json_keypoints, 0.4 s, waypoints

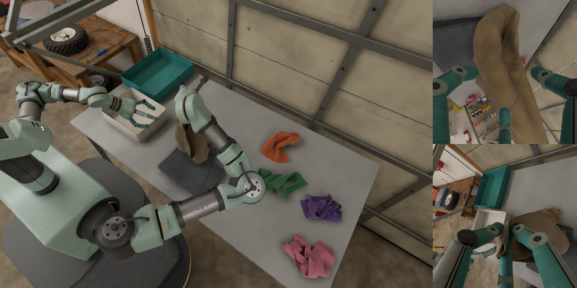R 539 -29 1298, 56 60 -58, -19 -59 -79, 1, tips 0 -10 148, 4 5 148, -6 5 147. L 482 161 1100, 52 -55 -66, 81 56 17, 82, tips 0 49 147, 42 -25 147, -42 -24 146. Base. Camera 65 -508 1959, 45 33 -83, 58 -81 0
{"right": {"points": [472.4, -101.2, 1367.6, 541.0, -23.3, 1306.4, 537.1, -35.5, 1290.1], "thumb": [0.0, -10.2, 148.1], "index": [4.1, 5.4, 147.6], "middle": [-6.0, 5.5, 147.4]}, "left": {"points": [419.2, 227.1, 1179.2, 522.6, 190.0, 1109.1, 440.5, 132.8, 1091.8], "thumb": [0.0, 48.6, 146.7], "index": [42.4, -24.6, 146.6], "middle": [-42.2, -24.5, 146.3]}, "base": [0.0, 0.0, 0.000]}

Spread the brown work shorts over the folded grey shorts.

{"right": {"points": [472.1, -102.9, 1368.2, 541.3, -22.8, 1309.9, 536.1, -39.2, 1288.0], "thumb": [0.0, 5.9, 139.7], "index": [-12.4, -7.2, 135.0], "middle": [11.5, -7.1, 134.8]}, "left": {"points": [419.6, 226.0, 1178.8, 523.1, 189.0, 1108.7, 440.7, 131.7, 1091.3], "thumb": [0.0, 49.0, 146.9], "index": [42.1, -24.6, 146.5], "middle": [-42.1, -24.4, 146.1]}, "base": [0.1, 0.0, 0.000]}
